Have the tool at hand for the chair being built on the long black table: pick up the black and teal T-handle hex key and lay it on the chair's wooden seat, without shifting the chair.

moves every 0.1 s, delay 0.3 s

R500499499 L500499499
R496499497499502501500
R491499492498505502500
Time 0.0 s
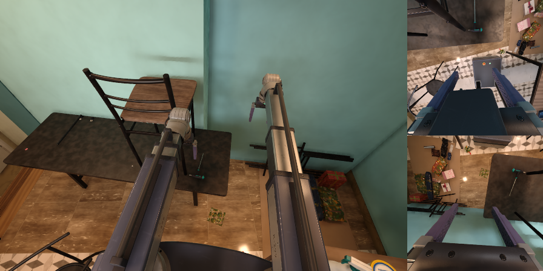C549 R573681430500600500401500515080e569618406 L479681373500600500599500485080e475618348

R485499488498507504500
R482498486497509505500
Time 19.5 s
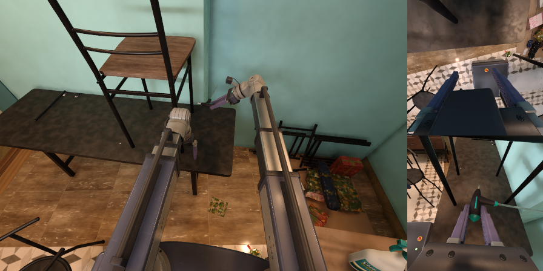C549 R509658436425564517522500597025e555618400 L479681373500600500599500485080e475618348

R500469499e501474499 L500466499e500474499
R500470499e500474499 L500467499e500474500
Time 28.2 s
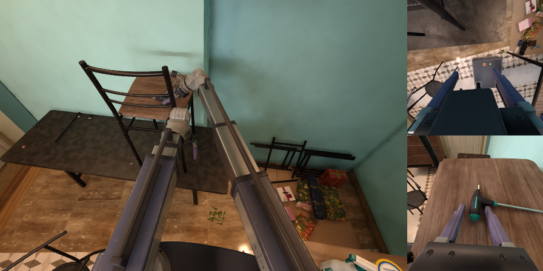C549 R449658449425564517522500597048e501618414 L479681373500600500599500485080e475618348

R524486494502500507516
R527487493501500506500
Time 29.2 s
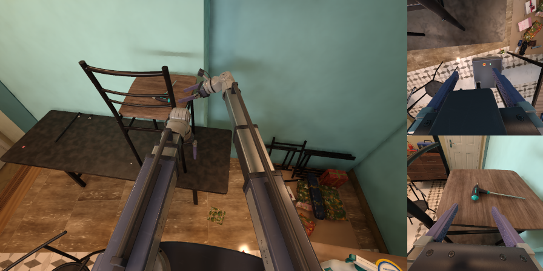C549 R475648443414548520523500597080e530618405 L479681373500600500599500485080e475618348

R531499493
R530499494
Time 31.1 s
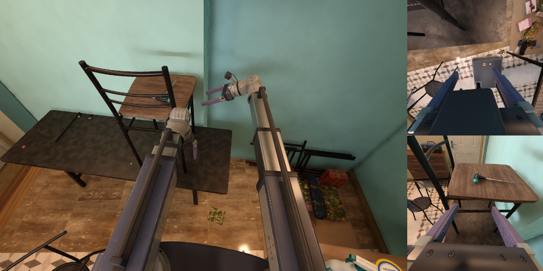C549 R500648437414547520523500597080e552618400 L479681373500600500599500485080e475618348

done
